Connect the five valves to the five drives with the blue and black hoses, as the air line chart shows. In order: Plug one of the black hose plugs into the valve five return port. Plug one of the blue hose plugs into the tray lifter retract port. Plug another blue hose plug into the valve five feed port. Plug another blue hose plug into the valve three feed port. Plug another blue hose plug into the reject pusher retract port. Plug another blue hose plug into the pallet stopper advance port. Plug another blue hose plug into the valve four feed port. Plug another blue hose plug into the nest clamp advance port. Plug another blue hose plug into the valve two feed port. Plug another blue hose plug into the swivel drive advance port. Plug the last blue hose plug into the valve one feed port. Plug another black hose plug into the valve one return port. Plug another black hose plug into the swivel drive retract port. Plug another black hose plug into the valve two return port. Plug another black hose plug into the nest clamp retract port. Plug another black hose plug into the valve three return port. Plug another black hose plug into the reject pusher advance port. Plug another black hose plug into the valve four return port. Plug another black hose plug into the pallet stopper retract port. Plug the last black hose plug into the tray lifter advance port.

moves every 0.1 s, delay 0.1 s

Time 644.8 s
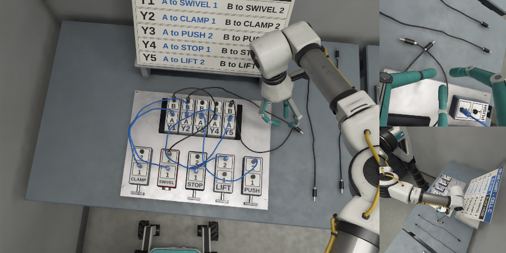C576 R571740314535588468469478407025t500481700i517510699m484509700e579643260

R530541504498494492500
R523539505499495492500
R514533505499496493500
R508526504500497495500
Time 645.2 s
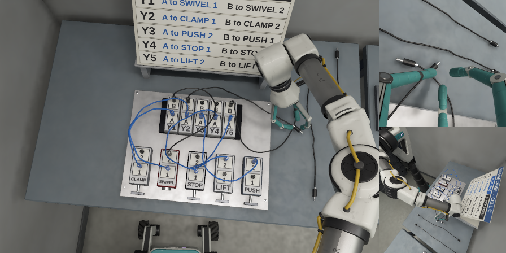C576 R583755315545583467474477406025t500481700i517510699m484509700e574653263

R503515502500498497500
hold
hold
hold
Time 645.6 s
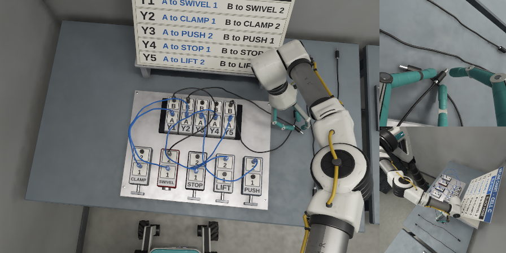C576 R586762317550581468475478406025t500481700i517510699m484509700e570658264

hold
R503504494500496502500
R506509490499493504500t500501500m501500500
R507512490499492505500i499499500
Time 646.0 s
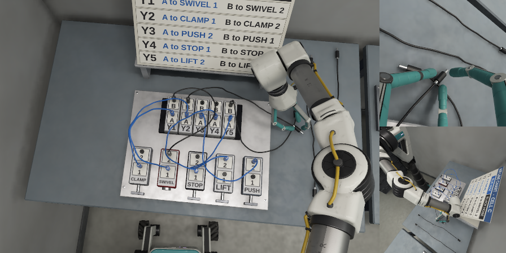C576 R587763316550581469478478405025t500481700i517510699m484509700e570658264

R504510493499494504500i498499500
R501507497499496503500
R499504499t500501500i498499500m501499500
R497502500t500505499i496498499m505497499
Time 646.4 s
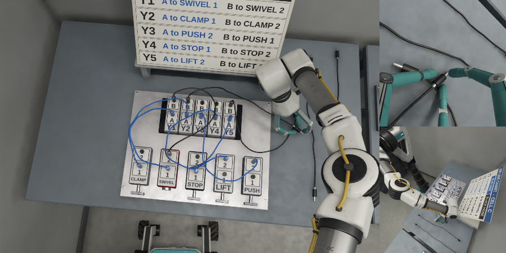C576 R588767314548583471485475404022t500483700i515509699m485509699e575658262

R496502501t500506498i493496498m507495498
R496502501t500505499
R496500501t500504499i496497498m504496498
Ri497498499m504495498
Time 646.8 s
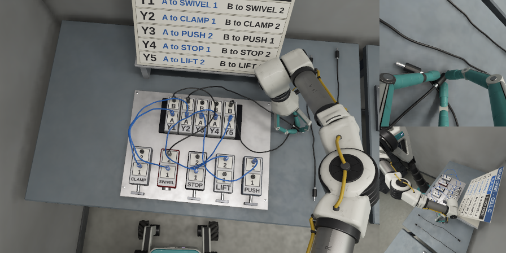C576 R588767315548583471486475404010t500488698i510506698m490508698e574659262

hold
R498500499i498499500
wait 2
R498498499
R498496499
R498492499
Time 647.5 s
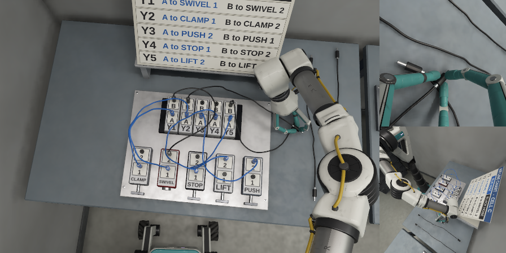C576 R587767315548583471486475404010t500489698i509505698m490508698e573659262

R498488498t500502500i499500500m502495499
R496483494499502500500t500501500i500501500
R495479490498503500500m502496499
R492474484497506500500i500499500m502497499
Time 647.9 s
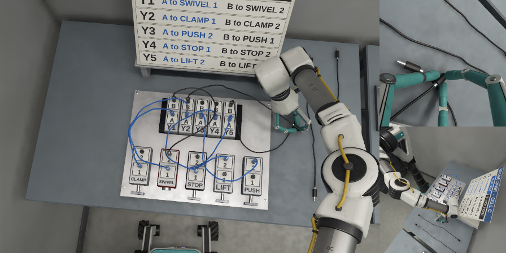C576 R587764315548583471485475404011t500487699i509505698m489506699e575657262

R489470480497509500500
R486471478497513499500
R484475478496516499500t500504499i499499500m503497499
R483480480496518498500
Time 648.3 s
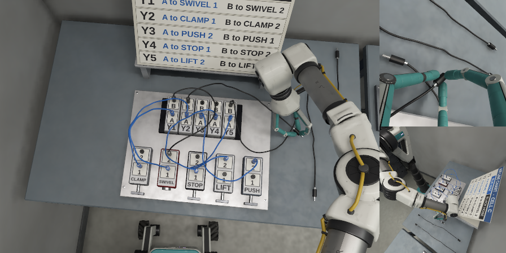C576 R584756309545582464477472407011t500487699i509505698m489506699e578652261

R483483481497519498500
R483484481497520498500
R483485481497520498500
R484487483497520498500
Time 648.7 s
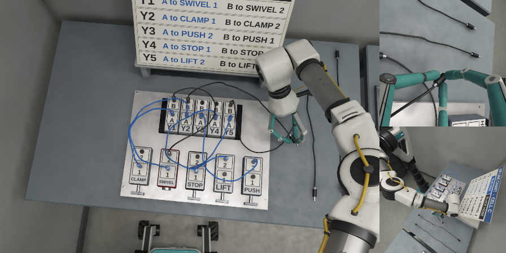C576 R578749301537580453457470415010t500488699i509505698m489507699e579651260

R485491486496519498500
R487495490496519499500
R487499493496519499500m504497499
R488500494496519499500
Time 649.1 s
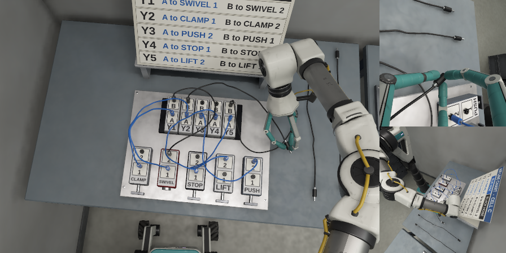C576 R572746296527577442438468429010t500488699i509505698m489507699e579653260

R488501495496519499500
R489501494496519499500
R489501494496519500500
R489501494497519500500
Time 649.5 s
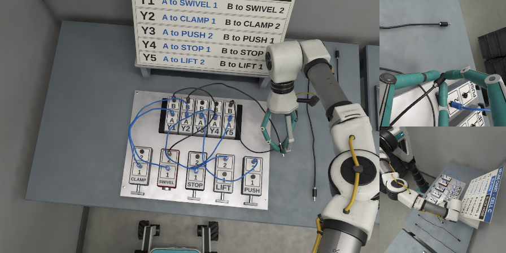C576 R568747294513574434423466446010t500488699i509505698m490507699e576658261

R489501494497519499500
R489502494496519499500
R489503494496520500500
R489507495496520500500
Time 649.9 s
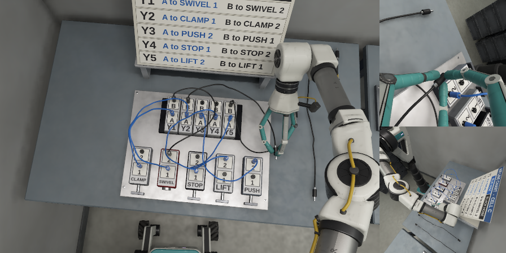C576 R563747292498571430413464466010t500488699i509505698m490507699e576662260

R489510495496519500500
R489512495496517501500
R489512496497515501500
R491510497498513501500i498500499
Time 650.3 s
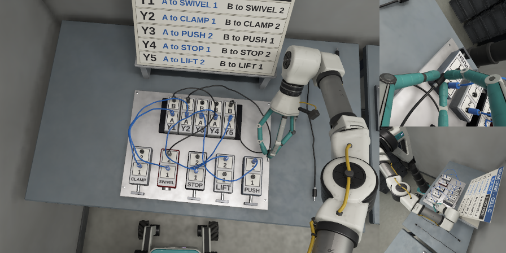C576 R559750291482567428408463488010t500488699i509505698m490507699e576668259

R494507497499509500500
R497503497499506500500
R497500498
R498499498500501500500i500500501
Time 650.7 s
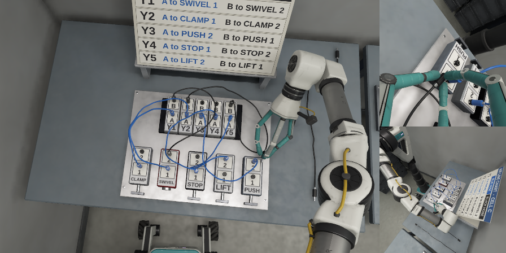C576 R556754291473566430407462500009t500488699i508505698m490507699e576672258

hold
hold
hold
hold
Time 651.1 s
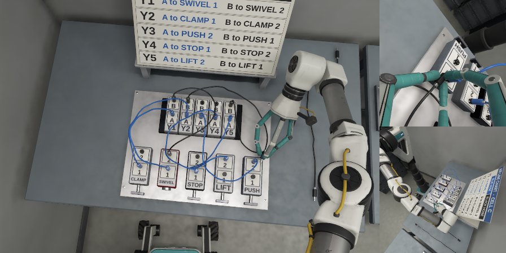C576 R556754291472566430407462501010t500488699i508505699m490507699e576672258

R499501497
R499504496
R499506496
R499506497
R499505498
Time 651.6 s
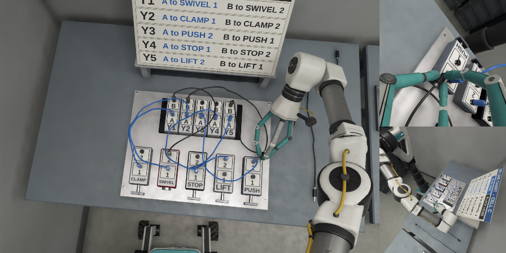C576 R556755290472566430408462501010t500488699i508505699m490507699e576673257

R499504498t500502500m503498499
R499504498t500501500m501499500
R499504498t500499500i501500500m499500500
Rt500498500i501501500m498500500
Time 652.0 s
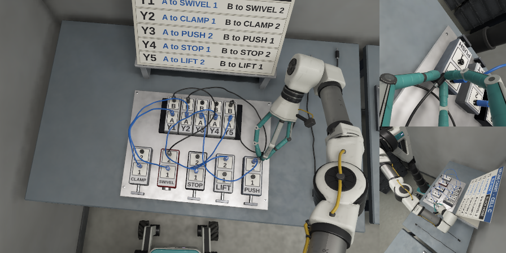C576 R556757290472566430408462501010t500488699i509505699m490508699e575674258

Rt500498500i501501500m498500500
R499501497t500498500m498501500
Rt500499500
hold
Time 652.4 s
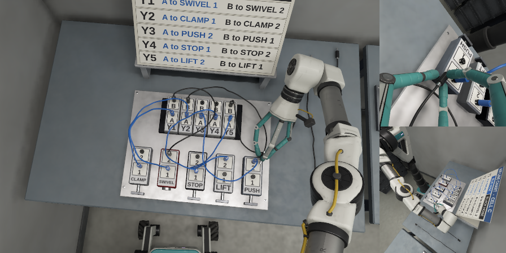C576 R556758290472566430408462501016t500486699i512507699m488508699e574675258

hold
Ri498498500
R498500497500498499500i501500500m500499500
R497500497500496499500t500504499i495496498m505496498
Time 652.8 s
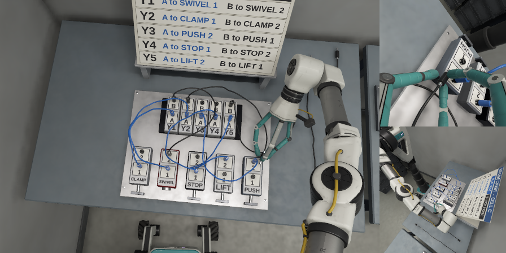C576 R556758290472566430408462501017t500485699i513508699m487509699e573675258

R496500497500495500500t500506498i491494497m508494497
R497499498500496500500
R498498497i492496498
R499497497t500503499
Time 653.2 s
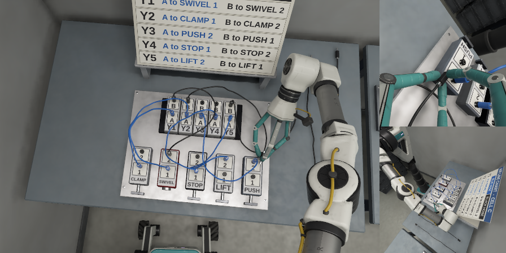C576 R555758290475565429408462497011t500489698i512507698m490505698e572675259

R500495497t500504499i491495497m507498498
R500491497t500505498i490494497m509498497
R499489497t500507498i489493496m511496497
Rt500508498i488493496m511495496
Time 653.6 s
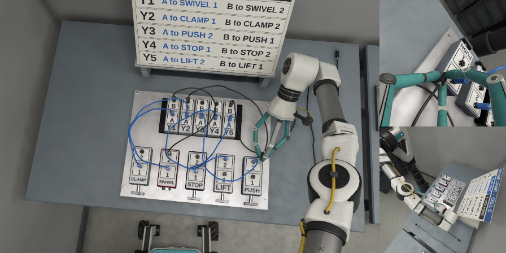C576 R556757290476565428407462496009t500489698i511506698m491505698e573674259

hold
hold
hold
hold
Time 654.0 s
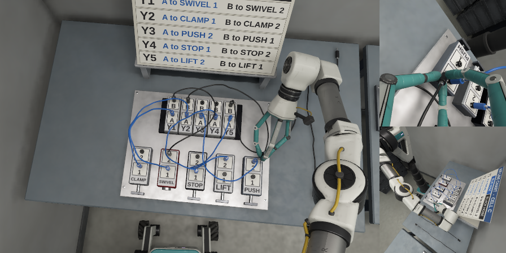C576 R556755290476566428407462496007t500490698i510505699m492505698e574673258

R501491500
R502482501501499500500
R501471502503497501500
R499465501506495502500
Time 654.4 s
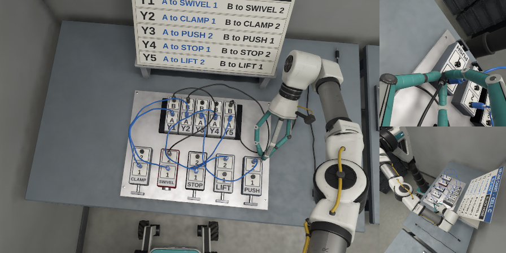C576 R556753291476566428408462496007t500490698i510505699m492505698e575671259

R495463500509492503500
R491464498511490503500e528465490
R489465496513488504500
R488466496513487504500
